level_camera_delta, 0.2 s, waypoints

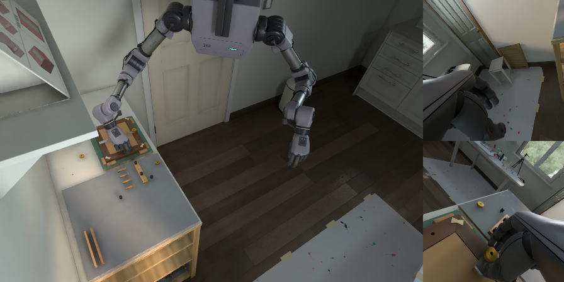R -372 1078 908, 1 100 -2, 74 -2 -67, 30, tips 15 24 124, 22 69 126, 5 69 125, -11 40 66, -27 38 59. L 445 940 773, -1 100 0, 14 0 99, 34, tips 15 -23 124, 23 -71 125, 5 -71 125, -11 -40 66, -27 -38 60. Base. Camera 1142, 6 73 68, 100 -8 0

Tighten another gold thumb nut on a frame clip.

R500500499501444499494t500504500i500495500m500496500r500500500l500500500 L500500499500500500501t500500500i500500500m500500499r500500500l500500499 B500500500
